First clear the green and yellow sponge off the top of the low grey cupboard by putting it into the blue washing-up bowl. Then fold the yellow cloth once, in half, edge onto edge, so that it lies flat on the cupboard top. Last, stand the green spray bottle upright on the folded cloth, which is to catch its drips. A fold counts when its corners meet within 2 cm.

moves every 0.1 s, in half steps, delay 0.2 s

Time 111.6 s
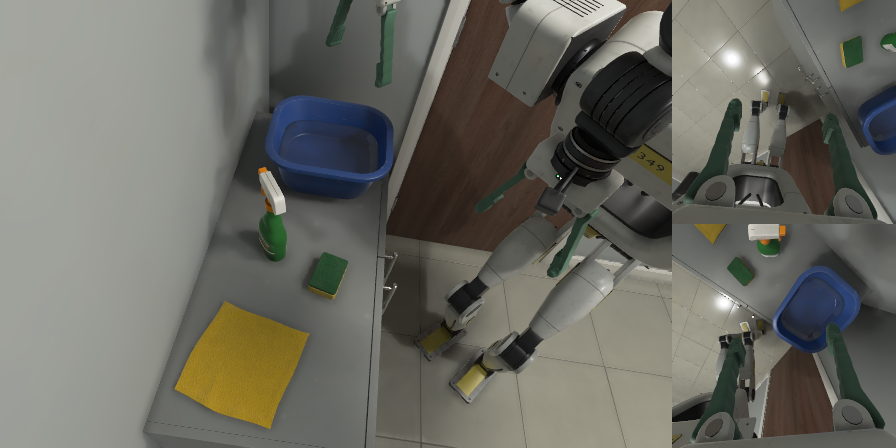C553 R523610422500600500438500578124e569530480 L586626342500600500438500578124e639544294

hold
R506514501493498500500e505510524
R512536503484496502500e509532563
R519560506474496502500e511558596
R526578505468494504500e517576611
R527586500466492505500e513592609
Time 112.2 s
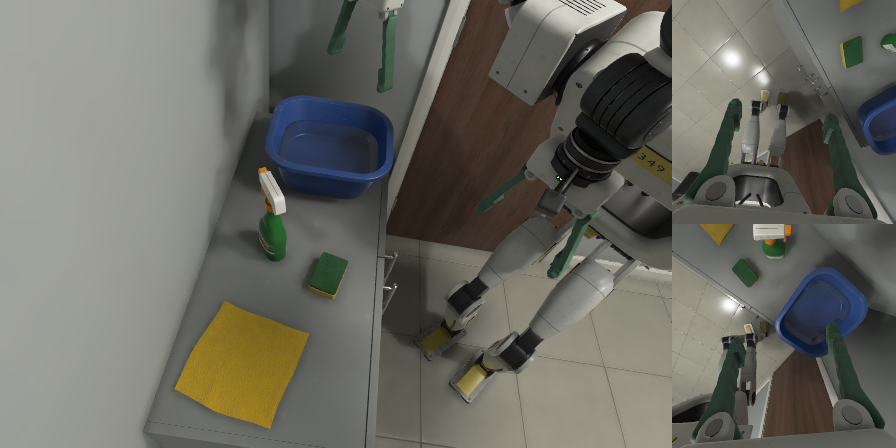C553 R526617422499599490436507577124e570536492 L586626342500600500438500578124e639544294

R525586494469492505500e498610598
R523586488474492505496e484622583
R519590481478492507500e479620563
R514594475480492507471e479606543
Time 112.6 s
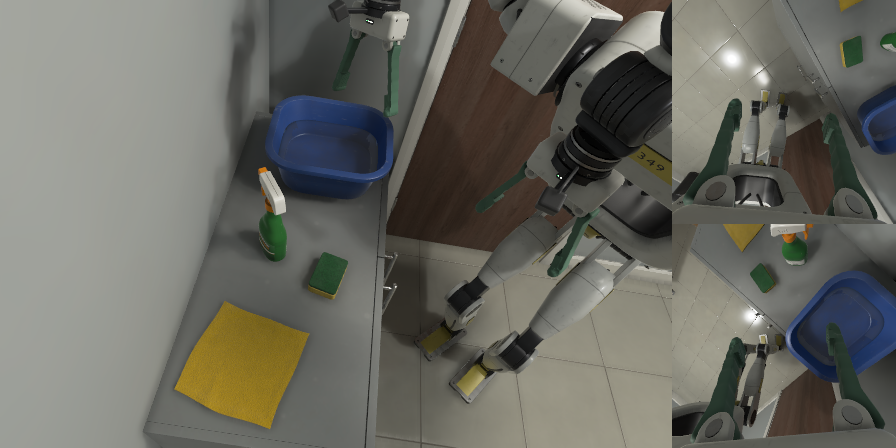C553 R532638421497594465431523569122e570558512 L586626342500600500438500578124e640544293

R508594464483492507500e473590520
R502594452489492508500
R498578454493494508500
R494552465498496507500
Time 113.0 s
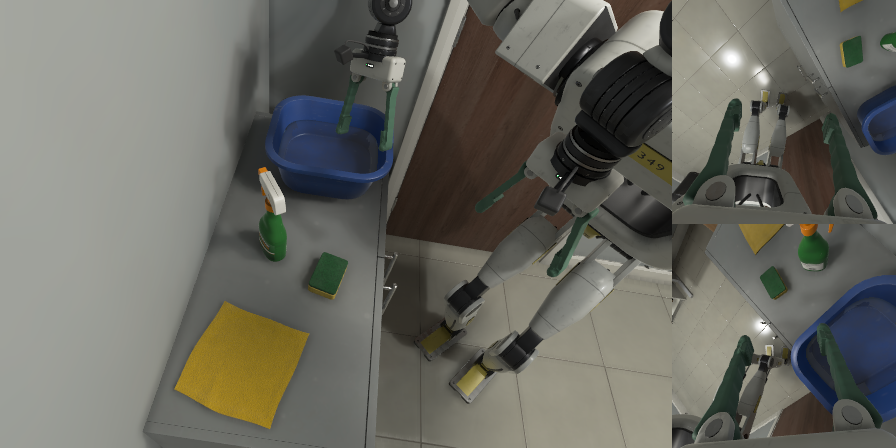C553 R533658413495589455426527561095e563579517 L586626342500600500438500578124e639544293

R492534472
R493530473501498504500
R494530475
R492532472501498504500e453640460
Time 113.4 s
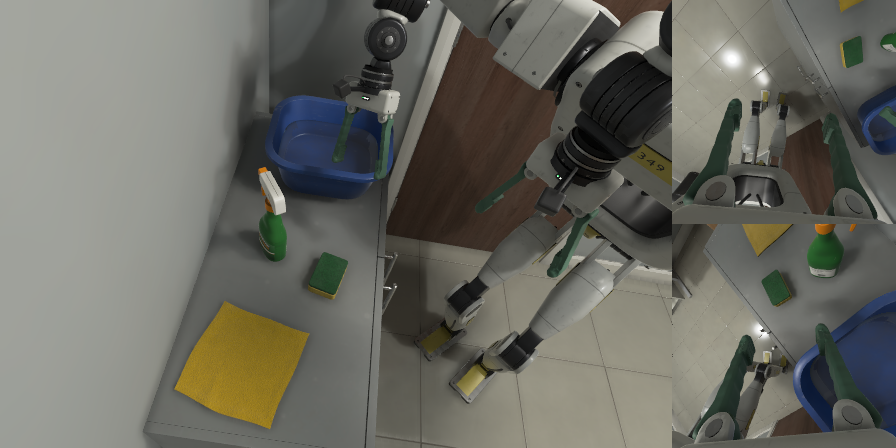C553 R532665407493589454424525560095e554594513 L586625342500600500438500578124e639544294

R490534465504498505500e451626439
R489532458506496505500e449584433
R490532455506496505500e454548434
R490534460506496505500e463524446
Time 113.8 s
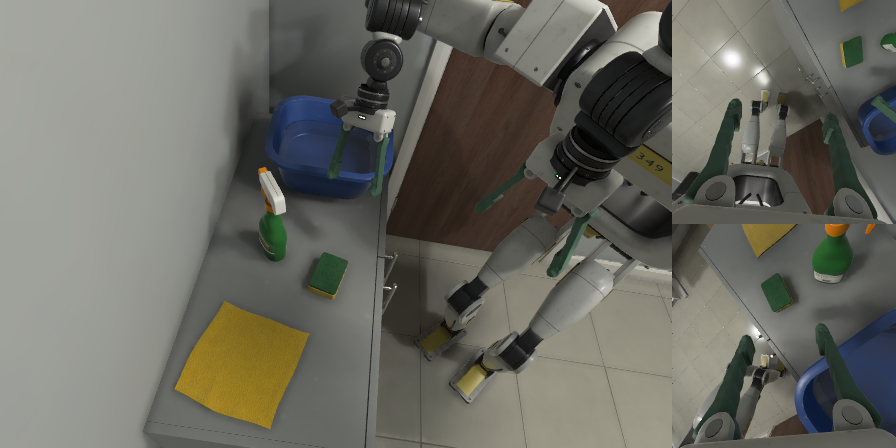C553 R530672400492589455422522558095e544618503 L585625342500600500438500578124e640544294

R490532460508496504500e463508450
R492530462508498504500e464496447
R492528462509498506500e464494444
R492528462509498506500e466494443
